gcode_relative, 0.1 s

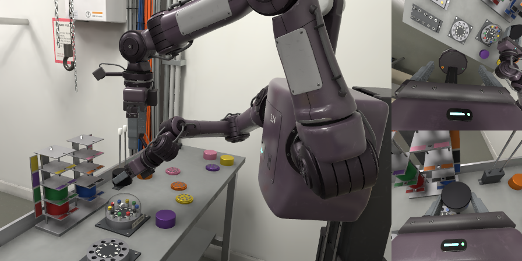R 537 -312 931, 69 -33 -65, -44 -90 0, 66. L 443 -30 1171, 0 0 -100, 0 -100 0, 110. Base. Camera 312 738 1424, -1 -96 -29, -100 -1 6

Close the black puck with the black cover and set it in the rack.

T1 G91 G1 X5.3 Y12.5 Z1.6 A0.0 B0.0 C1.0 S56.0
